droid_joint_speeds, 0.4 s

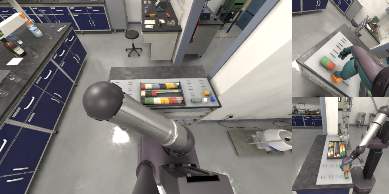R joints -74 48 -24 102 -51 14 101, 421 398 89, 0 1 -100, 99 14 0, 50, tips 15 14 125, 23 79 125, 7 79 125, -10 40 66, -21 39 60. Torso joints 817. Base. Camera 9 154 797, 51 -2 -86, -4 -100 0

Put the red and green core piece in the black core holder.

[-0.01, 0.08, 0.07, -0.14, 0.12, 0.23, 0.09, 0.48, 0.000, 0.000, 0.000, 0.000, 0.000, 0.000, 0.000, 0.000, 0.000, 0.000, 0.000, 0.000, 0.000, 0.000, 0.000, 0.001, 0.000, 0.000, 0.000]
